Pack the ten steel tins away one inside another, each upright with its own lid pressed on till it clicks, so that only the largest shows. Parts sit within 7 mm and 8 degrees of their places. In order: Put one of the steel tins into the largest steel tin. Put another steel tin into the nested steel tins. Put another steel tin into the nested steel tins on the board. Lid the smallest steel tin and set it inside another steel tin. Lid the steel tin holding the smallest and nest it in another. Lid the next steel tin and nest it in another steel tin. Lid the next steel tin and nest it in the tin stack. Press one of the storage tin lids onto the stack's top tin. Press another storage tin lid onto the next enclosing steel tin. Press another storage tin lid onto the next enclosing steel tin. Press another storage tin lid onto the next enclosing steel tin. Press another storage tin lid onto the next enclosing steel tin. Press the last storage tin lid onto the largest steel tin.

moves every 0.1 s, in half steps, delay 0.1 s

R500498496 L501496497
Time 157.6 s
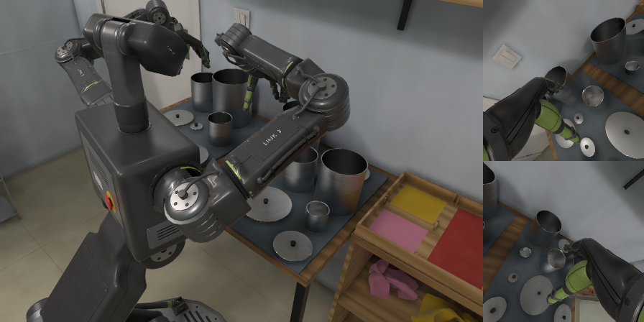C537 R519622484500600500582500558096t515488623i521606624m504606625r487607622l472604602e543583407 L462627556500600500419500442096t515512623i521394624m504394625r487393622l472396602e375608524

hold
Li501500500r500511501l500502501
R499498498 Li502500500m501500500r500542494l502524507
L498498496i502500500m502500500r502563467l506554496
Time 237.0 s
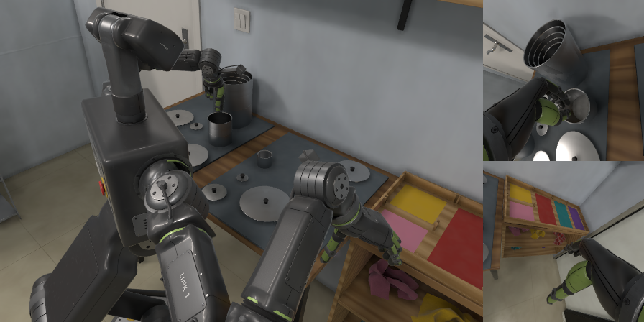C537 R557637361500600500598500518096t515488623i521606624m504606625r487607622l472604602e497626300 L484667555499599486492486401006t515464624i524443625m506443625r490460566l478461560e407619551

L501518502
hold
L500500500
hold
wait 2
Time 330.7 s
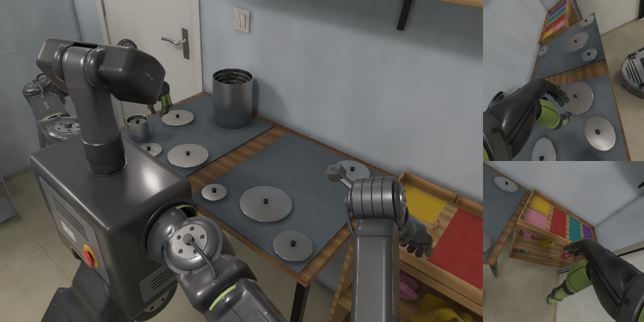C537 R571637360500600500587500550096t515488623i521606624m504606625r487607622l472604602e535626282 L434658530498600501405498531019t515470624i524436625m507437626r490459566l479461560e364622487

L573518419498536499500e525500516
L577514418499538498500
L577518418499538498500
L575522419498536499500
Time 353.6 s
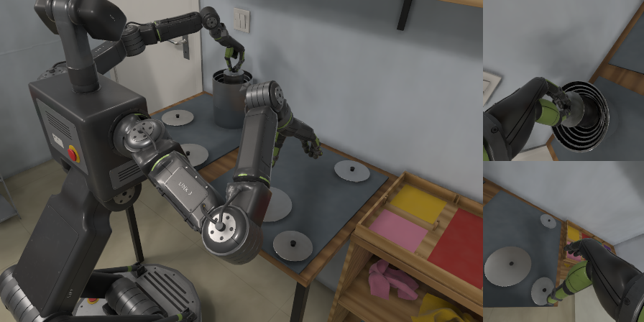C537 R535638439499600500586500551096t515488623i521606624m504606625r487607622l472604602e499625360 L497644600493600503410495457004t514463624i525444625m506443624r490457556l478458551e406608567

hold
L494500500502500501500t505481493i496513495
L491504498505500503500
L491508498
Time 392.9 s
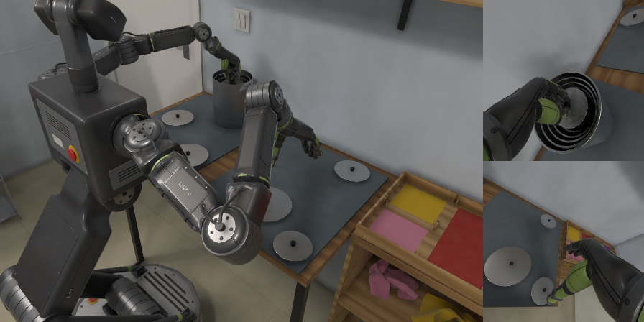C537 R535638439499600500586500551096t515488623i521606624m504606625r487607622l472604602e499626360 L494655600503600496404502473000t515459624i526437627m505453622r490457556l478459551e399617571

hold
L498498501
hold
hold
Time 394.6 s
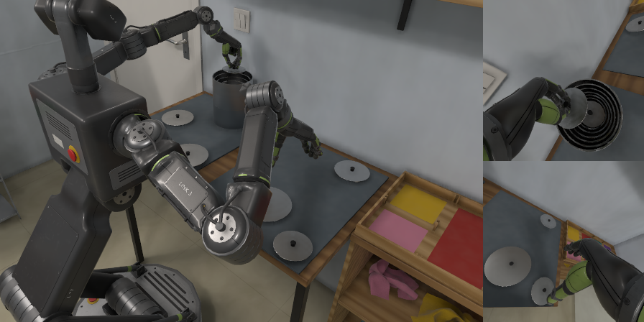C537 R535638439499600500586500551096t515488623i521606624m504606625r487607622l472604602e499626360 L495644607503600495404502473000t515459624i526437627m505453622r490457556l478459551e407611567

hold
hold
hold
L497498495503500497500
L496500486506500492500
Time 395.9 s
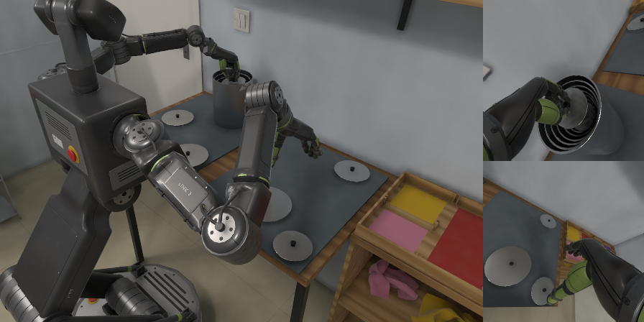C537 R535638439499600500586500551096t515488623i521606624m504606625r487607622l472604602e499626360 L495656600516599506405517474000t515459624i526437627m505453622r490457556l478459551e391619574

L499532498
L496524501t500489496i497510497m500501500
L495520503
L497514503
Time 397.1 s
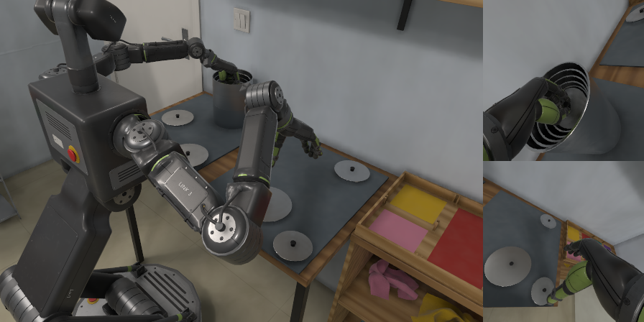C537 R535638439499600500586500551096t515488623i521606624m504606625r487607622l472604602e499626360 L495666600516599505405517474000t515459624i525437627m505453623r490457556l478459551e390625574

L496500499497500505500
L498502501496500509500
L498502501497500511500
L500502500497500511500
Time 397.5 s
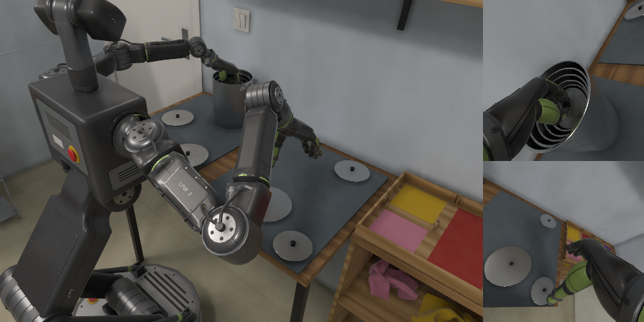C537 R535638439500600500586500551096t515488623i521606624m504606625r487607622l472604602e499626360 L494667600511599504404512474000t515459624i526437627m505453623r490457556l478459551e392625574

L498504501498500509500
L498506501499500504500
L498504501499500502500
Lt499488496
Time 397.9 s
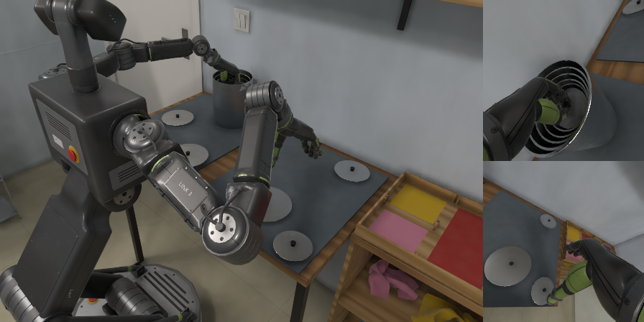C537 R535638439500600500586500551096t515488623i521606624m504606625r487607622l472604602e499626360 L494668601506600502404507474000t515459623i526436627m505453623r490457556l478459551e395624573

Lt499487495i497511497m500502499
Lt500485494i497512497
Lt500484494m500503499
Li497513496
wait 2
L498508501
L498512501
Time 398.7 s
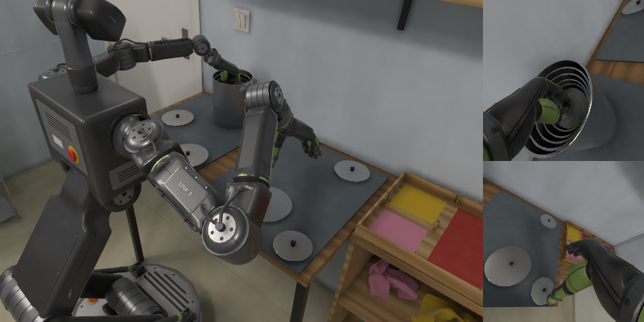C537 R535638439500600500586500551096t515488623i521606624m504606625r487607622l472604602e499626361 L494668601506600502404506474000t515459624i525437627m506454623r490457556l478459551e396624572

L498518499
L498522501
L496524501
L496524499e498504501
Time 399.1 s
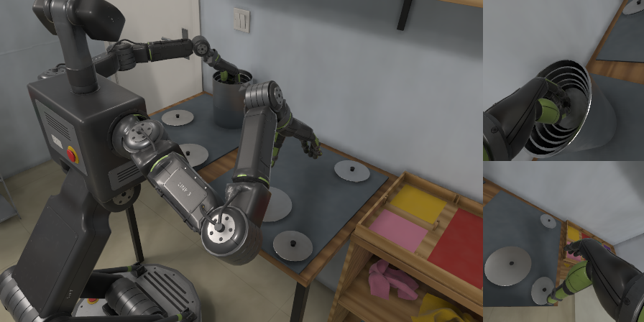C537 R535638438500600500586500551096t515488623i521606624m504606625r487607622l472604602e499626361 L494668601507600502404507474000t515459624i525437627m506454623r490457556l478459551e396624572

Le498504501
L496524501
L496518501
L498512501t502486494i497514495
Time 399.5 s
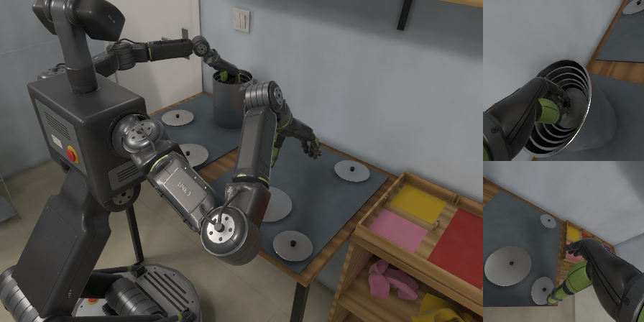C537 R535638438500600500586500551096t515488623i521606624m504606625r487607622l472604602e499625360 L494668600507600502404507474000t515458624i525436627m506453623r490457556l478459551e396624572

L498506499
L498498499
L497492497
L497486497
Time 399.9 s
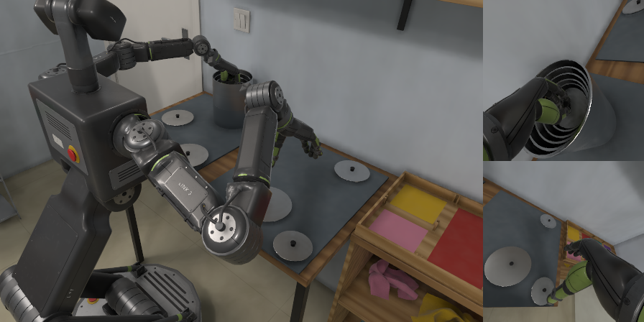C537 R535638439499600500586500551096t515488623i521606624m504606625r487607622l472604602e499625360 L494668601506600502404506474000t515459624i526436627m506454623r490457556l478459551e396624572

L497486497t501490497i497511497m500500499
Lt501489496i497512497m500501500
Lt501487495i497513496m500502499
Lt501485494i497514496
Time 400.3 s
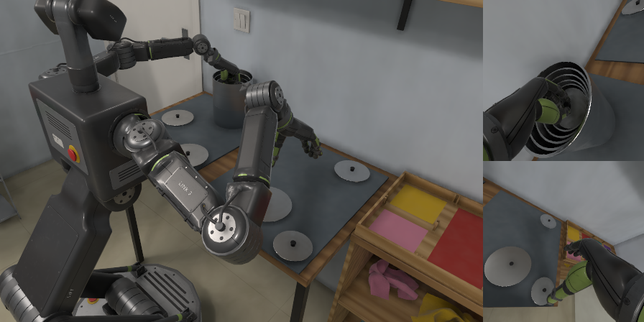C537 R535638439499600500586500551096t515488623i521606624m504606625r487607622l472604602e499626360 L494667600505600502404506474000t515459624i525436627m506454623r490457556l478459551e395623573

hold
Lt501484494m500503499
Lt500491496i498509497m500502499
Lt500493497
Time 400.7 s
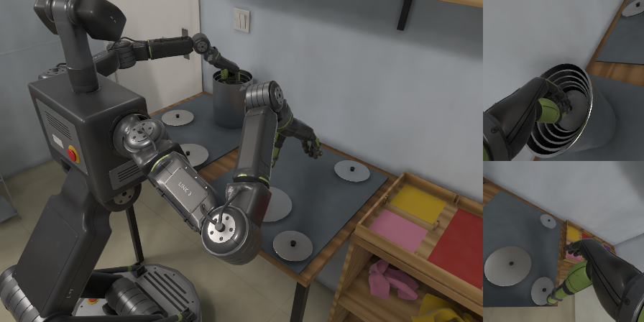C537 R535638438500600500586500551096t515488623i521606624m504606625r487607622l472604602e499625360 L495666600506600502404507474000t517454622i524444625m506453624r490457556l478459551e395623573

Lt500492497
Lt499497499i499503499m500498500r500501502l500501501
Lt498507501i500497500m500490501r500503504l501501503
Lt498514502i500493500m501485502r500503510l501502507
Lt498515502i500492500m500487502l501501505
Li500493500m500488502r500500505
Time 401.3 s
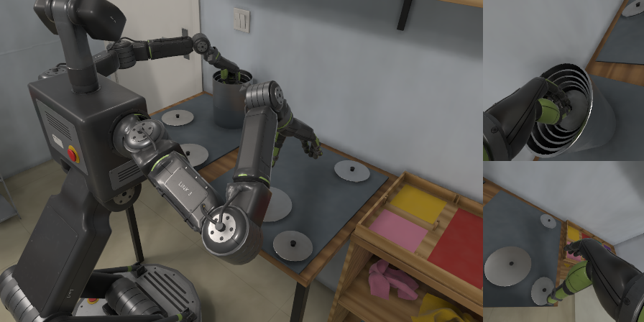C537 R535638439500600500586500551096t515488623i521606624m504606625r487607622l472604602e499625360 L494666600506600502404506474007t516463624i524440625m506444623r490460563l479461556e395623573

Li500497500m500490502l500500502
Li500500501m500497501
Lm500501500l500500502
L496494499i500501500
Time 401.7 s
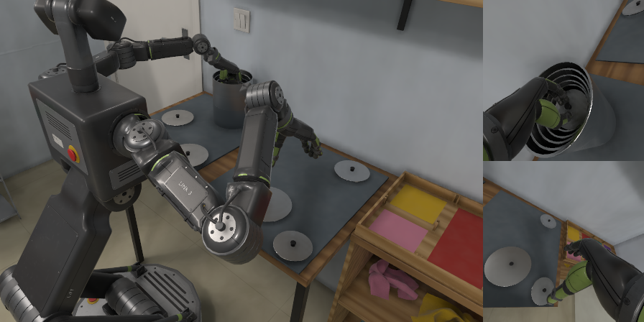C537 R536638439499600500586500551096t515488623i521606624m504606625r487607622l472604602e499625360 L494667600506600502404506474020t515470624i524435625m506434625r490460566l479461558e396623572

L496492501
L498484501m500501500
L498478501
L498470501
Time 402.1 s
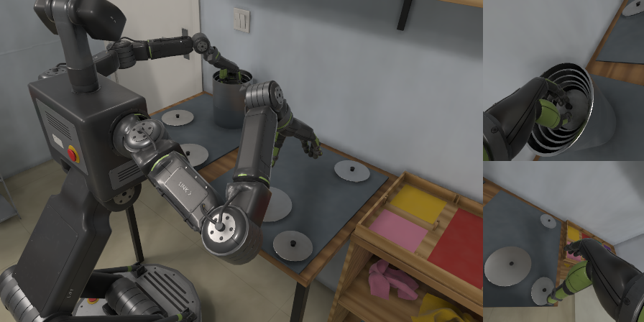C537 R535638439500600500586500551096t515488623i521606624m504606625r487607622l472604602e499625360 L494665600506600502404506474019t515470624i524436625m506436625r490460566l479461559e396622573

L496466501
L496466501
L496474499
L498486499
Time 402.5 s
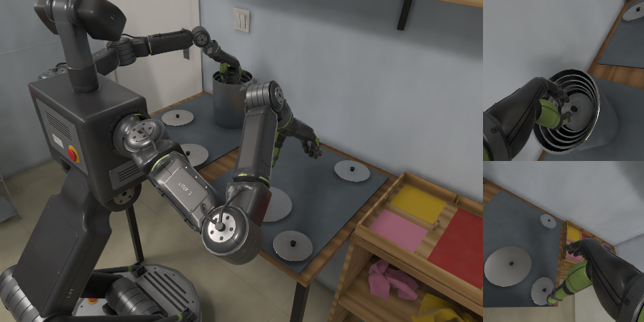C537 R535638439499600500586500551096t515488623i521606624m504606625r487607622l472604602e499625360 L494659601506600502404506474019t515470624i524436625m506436625r490460566l479461559e396619572

hold
hold
hold
L498486499
L495472497e502480499
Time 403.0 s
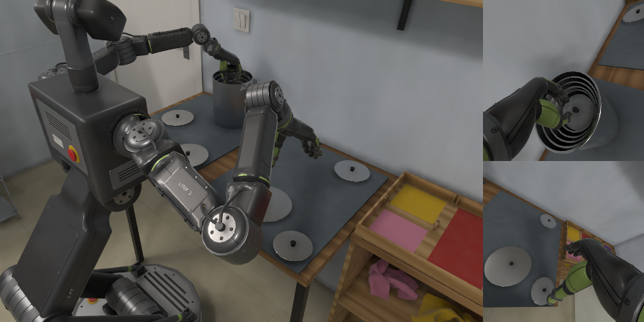C537 R535638439499600500586500551096t515488623i521606624m504606625r487607622l472604602e499625360 L494657600506600502404506474019t515470624i524436625m506436625r490460566l479461559e396619572

L495456497
L496448499
L497442497
L496442493499500502500
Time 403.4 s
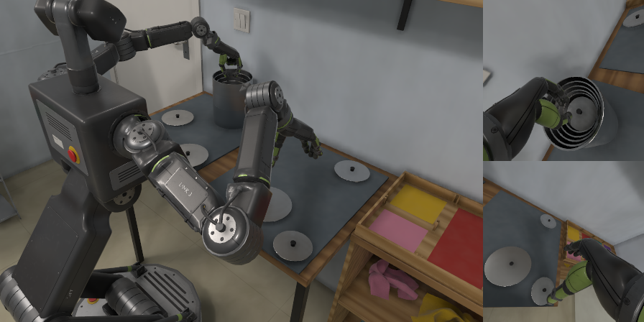C537 R535638439499600500586500551096t515488623i521606624m504606625r487607622l472604602e499626361 L494649600506600502404506474019t515470624i524436625m506436625r490460566l479461559e396614572

L496446476499502502500
L495454458501504502500
L491468444501504502500
L490480439499504502500
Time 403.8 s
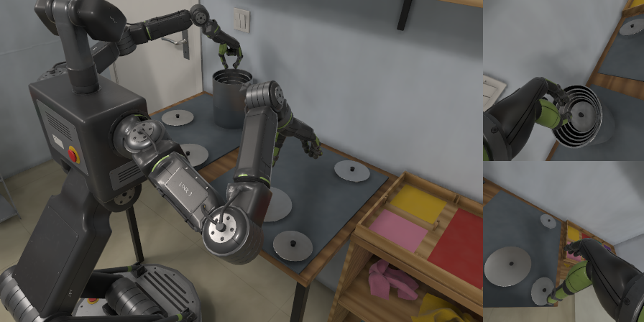C537 R535638439499600500586500551096t515488623i521606624m504606625r487607622l472604602e499626361 L494639595504600502403505475019t515470624i524436625m506436625r490460566l479461559e397609571

L485494429499506502500e483486505
L481504420499508504500
L480522427499508504500
L486542440497508503500
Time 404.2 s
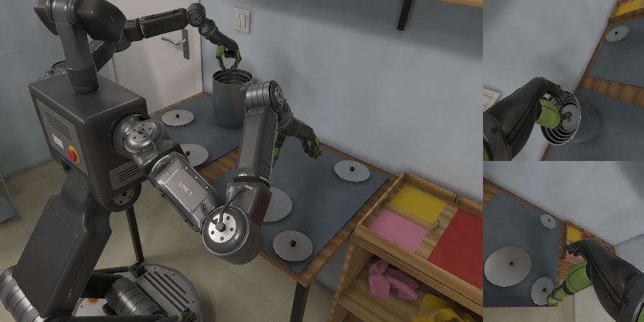C537 R535638439499600500586500551096t515488623i521606624m504606625r487607622l472604602e499626361 L492637580502600501402503479019t515470624i524436625m506436625r490460566l479461559e392606572

L490558447497506503500
L490564449499506502500
L490558453
L490542463e497514503
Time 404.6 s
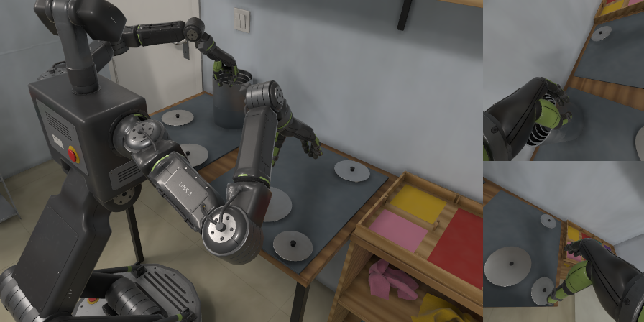C537 R535638439499600500586500551096t515488623i521606624m504606625r487607622l472604602e499626361 L489648568500600500401500484019t515470624i524436625m506436625r490460566l479461559e390611573

L493520481e496500501
Le500498500
L496498501
hold
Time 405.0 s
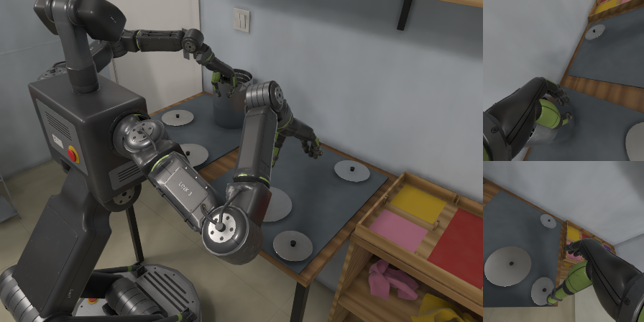C537 R535638439500600500586500551096t515488623i521606624m504606625r487607622l472604602e499625360 L488654563500600500401500485019t515470624i524436625m506436625r490460566l479461559e389613574

hold
B502495496
B505485489
B507474480
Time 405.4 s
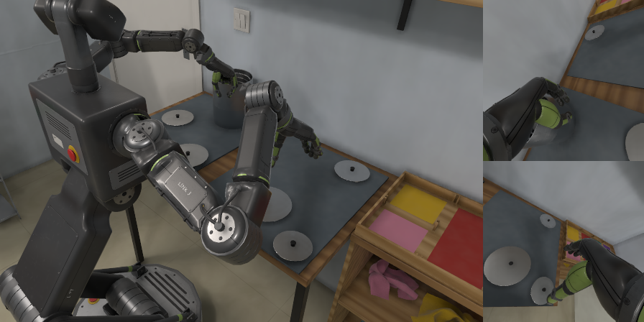C537 R536637437500600500586500550096t515488623i521606624m504606625r487607622l472604602e499625360 L490654562500600500401500486019t515470624i524436625m506436625r490460566l479461559e390613574

B510464473
B513456467
B514449462
B515444458
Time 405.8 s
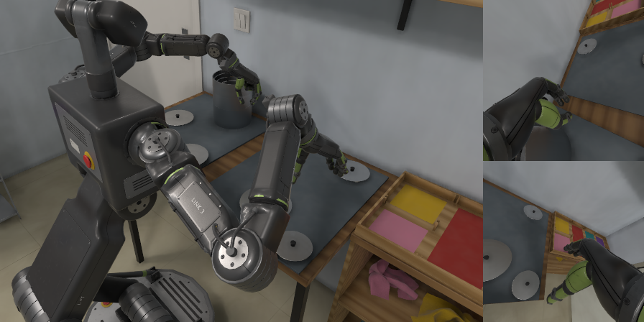C537 R550638418500600500591500543096t515488623i521606624m504606625r487607622l472604602e505625346 L514654546500600500400500494019t515470624i524436625m506436625r490460566l479461559e413613568

B516442456
B516442455
B515443456
B514447460
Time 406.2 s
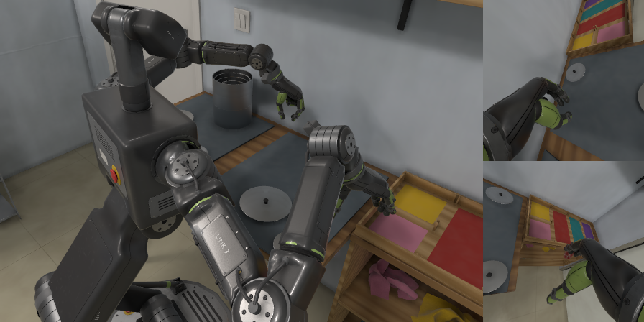C537 R567638387499600500595501530096t515488623i521606624m504606625r487607622l472604602e513625322 L549654518500600500400500507019t515470624i524436625m506436625r490460566l479461559e450613554

B513452464
B511460469
L495498503 B509469476
B506479484
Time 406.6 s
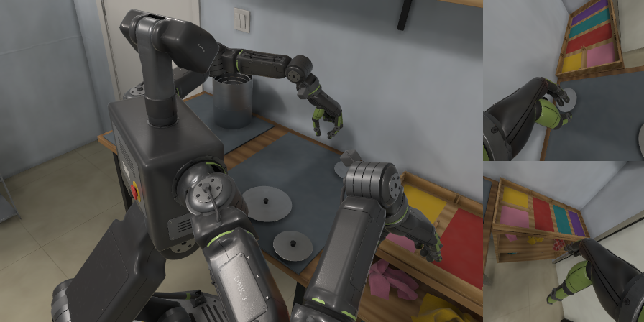C537 R577638361499600501598501520096t515488623i521606624m504606625r487607622l472604602e517625301 L572654493500600500402500518019t515470624i524436625m506436625r490460566l479461559e479613538

B503490492
hold
hold
hold
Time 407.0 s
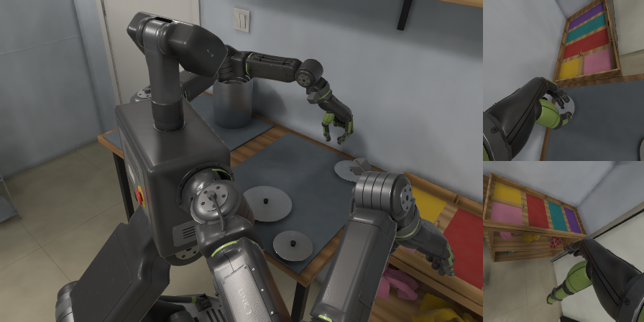C537 R578637356500600500598500518096t515488623i521606624m504606625r487607622l472604602e518625295 L576654489500600500402500520019t515470624i524436625m506436625r490460566l479461559e487613533

hold
hold
hold
hold
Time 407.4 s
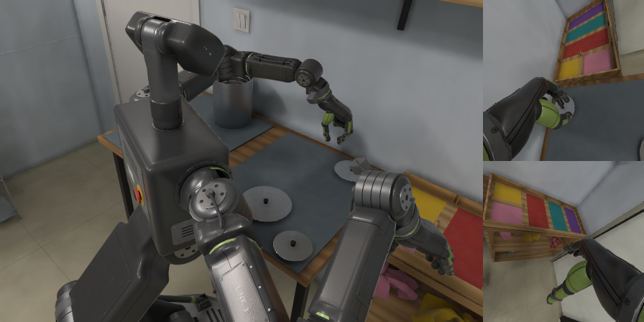C537 R578638356499600500598500518096t515488623i521606624m504606625r487607622l472604602e517625295 L577654488500600500402500520019t515470624i524436625m506436625r490460566l479461559e487613533

hold
R497496502 L487504482
L479512459
L469516439500502500500
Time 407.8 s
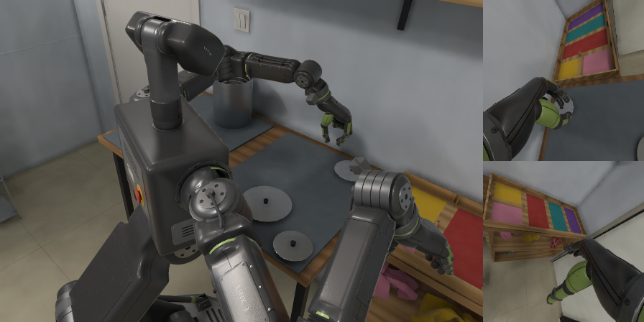C537 R578638356500600500598500518096t515488623i521606624m504606625r487607622l472604602e517625295 L575655486500600500402500520019t515470624i524436625m506436625r490460566l479461559e487613533

L464516428
L455522419500506500500
L449526413500508500500e518504487
L449526409500510500500e527502479
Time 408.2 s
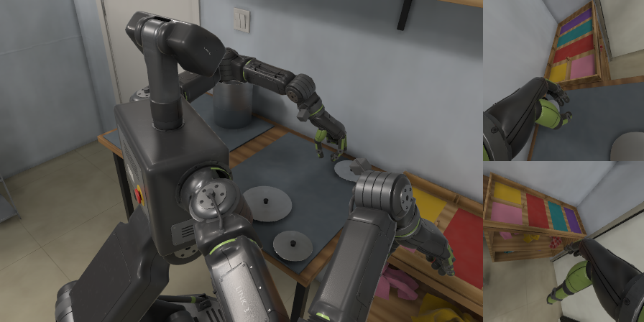C537 R578638356500600500598500518096t515488623i521606624m504606625r487607622l472604602e517625295 L566661467500600500403500523019t515470624i524436625m506436625r490460566l479461559e491614530

L451520405500512500500e534500471
L451522405500512500500
L452524407500512500500
L449528409498512501500
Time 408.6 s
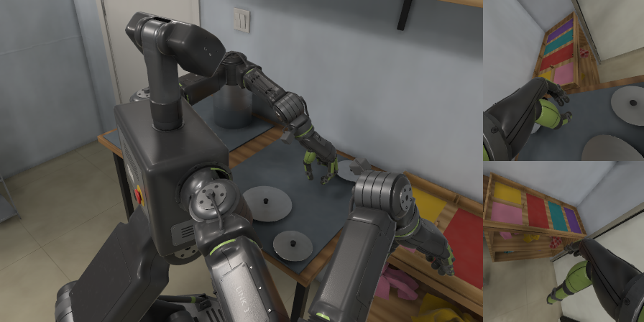C537 R578638356500600500598500518096t515488623i521606624m504606625r487607622l472604602e518626295 L557665449500600501405500530019t515470624i524436625m506436625r490460566l479461559e496614526

L446530413497512500500
L450540425500512500500
L457546435500510500500e535524459
L466548448500506500500
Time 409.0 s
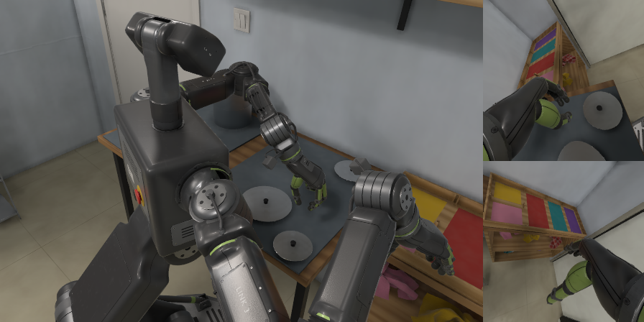C537 R578638356500600500598500518096t515488623i521606624m504606625r487607622l472604602e518625295 L547673431500600500408500539019t515470624i524436625m506436625r490460566l479461559e505619517

L473546458500504500500
L477546467500504500500
L482546474
L488542486
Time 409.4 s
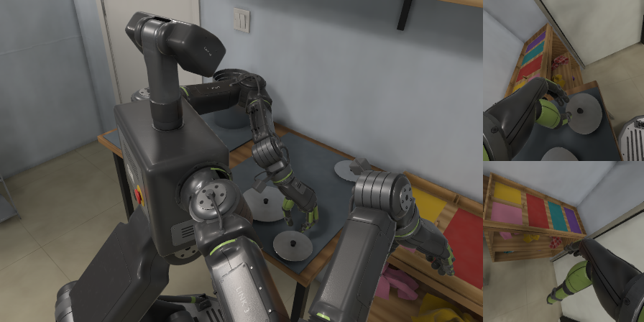C537 R578638356500600500598500518096t515488623i521606624m504606625r487607622l472604602e518625295 L542684422500600500409500542019t515470624i524436625m506436625r490460566l479461559e510626510

L495536496
L498520501
L497506502
hold
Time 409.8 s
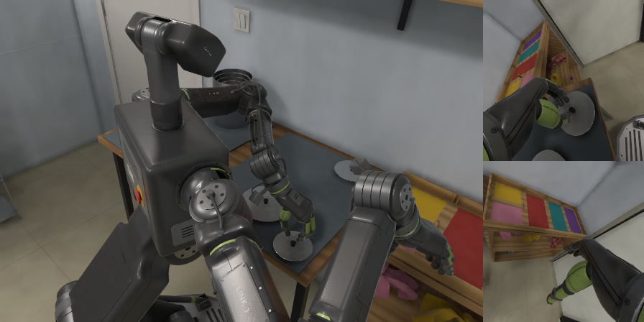C537 R578638356500600500598500518096t515488623i521606624m504606625r487607622l472604602e518625295 L541690421500600500409500542019t515470624i524436625m506436625r490460566l479461559e511631508

L498498501
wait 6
L501498502
hold
hold
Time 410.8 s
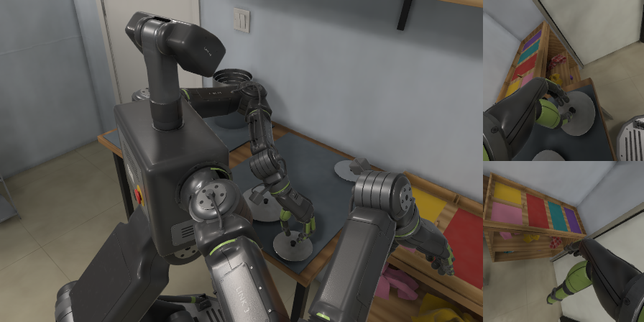C537 R578638356500600500598500518096t515488623i521606624m504606625r487607622l472604602e518625295 L541690421500600500409500542019t515470624i524436625m506436625r490460566l479461559e510632508

hold
L498512501
L497524502497500500500
L496530501e498518497
L497526502500500500500
